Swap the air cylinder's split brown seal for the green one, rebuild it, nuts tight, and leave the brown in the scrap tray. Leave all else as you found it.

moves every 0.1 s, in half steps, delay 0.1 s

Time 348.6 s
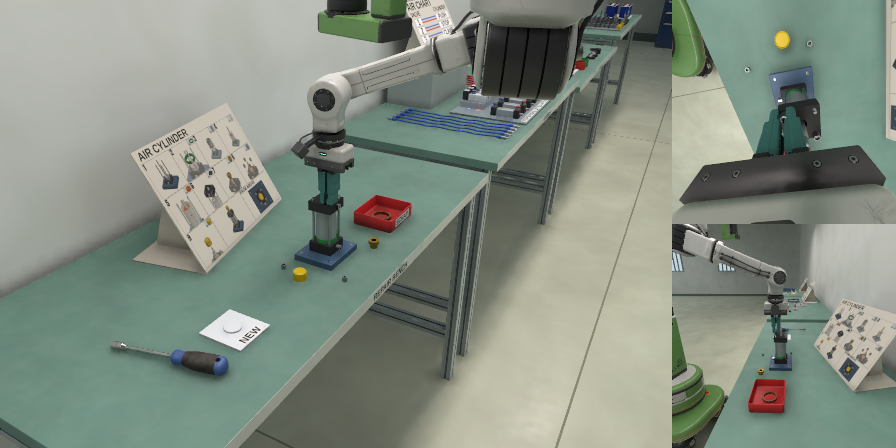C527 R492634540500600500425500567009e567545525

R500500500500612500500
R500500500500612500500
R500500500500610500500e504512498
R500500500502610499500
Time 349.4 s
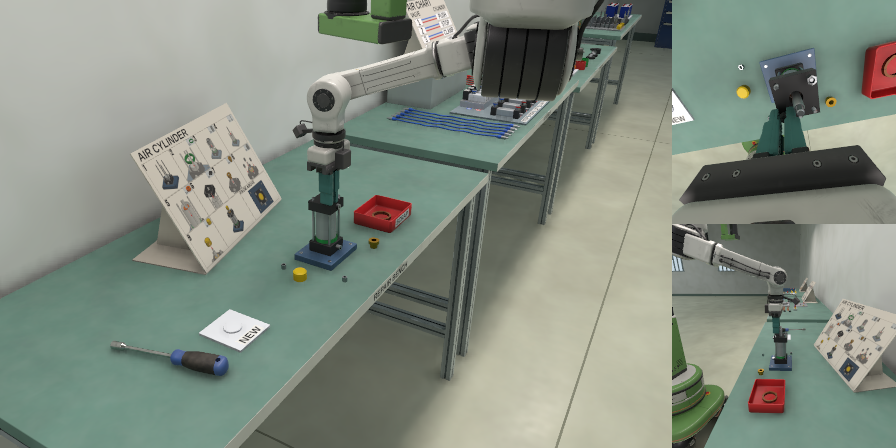C527 R491635540500600500569500572009e568548525

R500500500500612500500
R500500500500612500500e507514496
R500500500500612500500
R500500500500612500500
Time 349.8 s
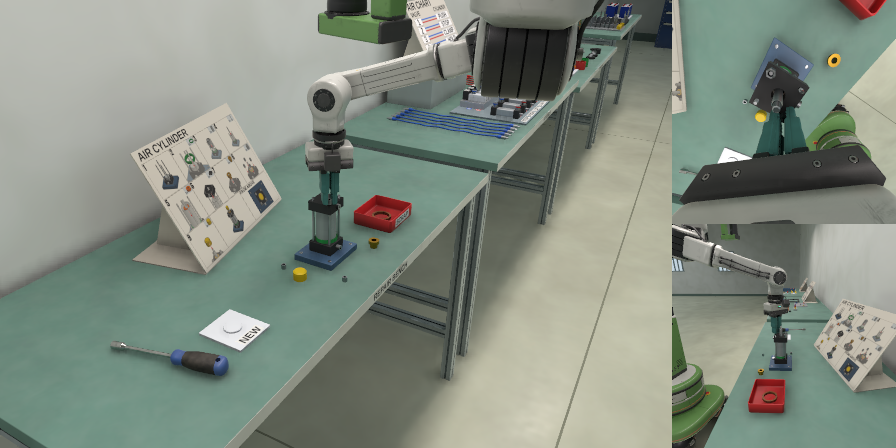C527 R492635540500600500600500510009e568550525

R500500500500612500500
R500500500500612500500
R500500500500612500500
R500500500500612500500
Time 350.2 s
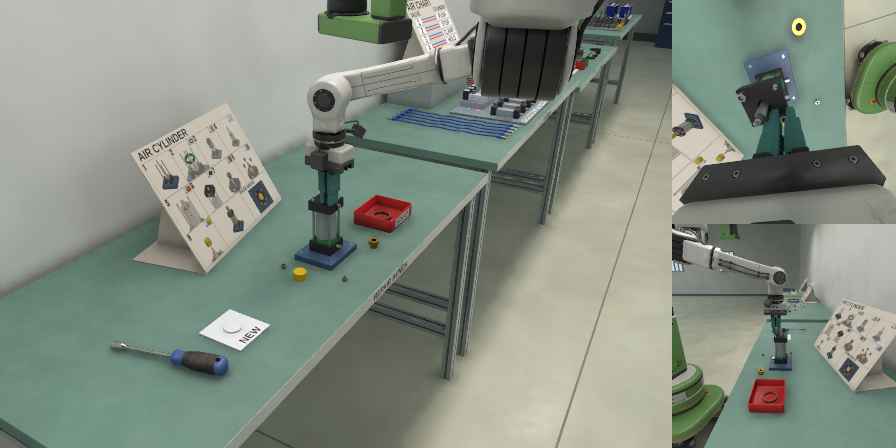C527 R492635540500600500576500435009e569552524

R500500500500604500510
R500500500500566500505
R500500500500526500500
hold
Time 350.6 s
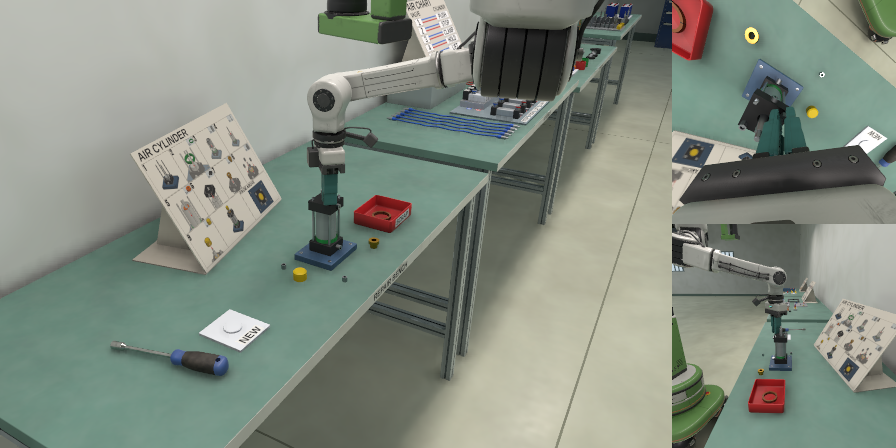C527 R492635540500600500518500402012e569554524

R500500500500492500500
R500500500500454500500
R500500500500414500500
R499498498500394500500
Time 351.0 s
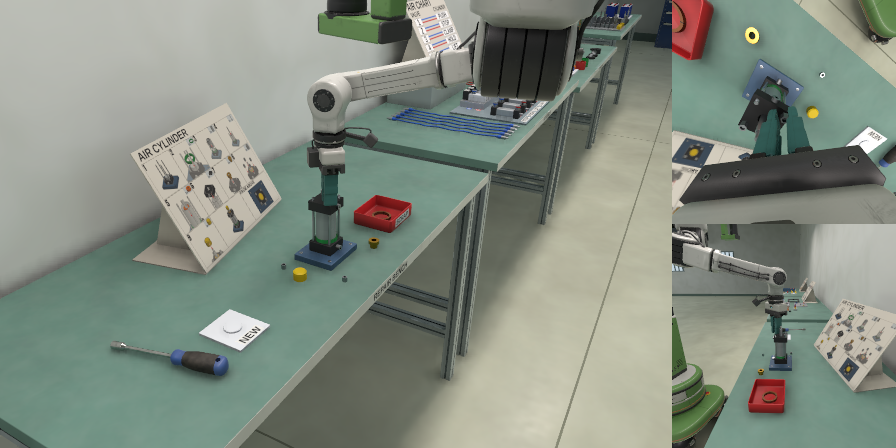C527 R492635540500600500528500404014e569553524

R502498499500388500500
R500498500500388500500
R500500500500388500500e498496501
R500500500500388500500
